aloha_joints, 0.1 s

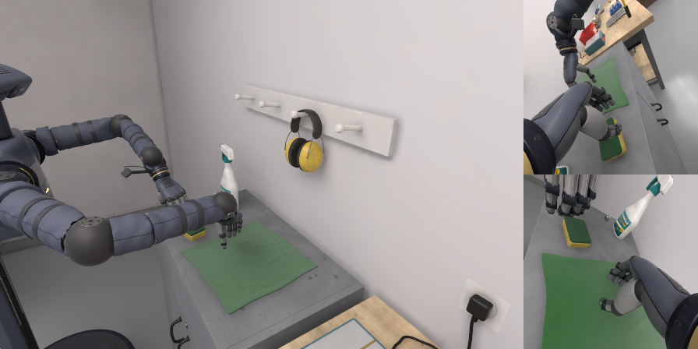R joints 84 62 -91 77 122 -58 -56, 589 -338 70, 3 5 -100, 50 87 6, 40, tips 16 19 124, 21 74 126, 4 74 125, -12 75 122, -28 77 109. L joints 96 7 -100 92 86 -40 14, 465 -178 106, 2 -8 -100, -25 96 -8, 39, tips 15 -20 124, 21 -74 126, 4 -74 125, -12 -75 122, -27 -77 109. Torso joints 710. Camera 278 -1098 645, 47 79 -39, 86 -51 0
[1.671, 0.119, -1.744, 1.609, 1.496, -0.690, 0.250, 0.41, 0.015, -0.020, 0.124, 0.021, -0.074, 0.126, 0.004, -0.074, 0.125, -0.012, -0.075, 0.122, -0.027, -0.077, 0.109, 1.468, 1.080, -1.581, 1.341, 2.121, -1.005, -0.986, 0.41, 0.016, 0.019, 0.124, 0.021, 0.074, 0.126, 0.004, 0.074, 0.125, -0.012, 0.075, 0.122, -0.028, 0.077, 0.109, 0.710]

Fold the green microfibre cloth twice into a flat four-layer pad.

[1.646, 0.061, -1.743, 1.537, 1.491, -0.686, 0.235, 0.41, 0.015, -0.020, 0.124, 0.021, -0.074, 0.126, 0.004, -0.074, 0.125, -0.012, -0.075, 0.122, -0.027, -0.077, 0.109, 1.426, 1.129, -1.523, 1.244, 2.196, -1.143, -1.192, 0.41, 0.016, 0.020, 0.125, 0.021, 0.074, 0.125, 0.004, 0.074, 0.125, -0.012, 0.075, 0.122, -0.028, 0.077, 0.109, 0.710]
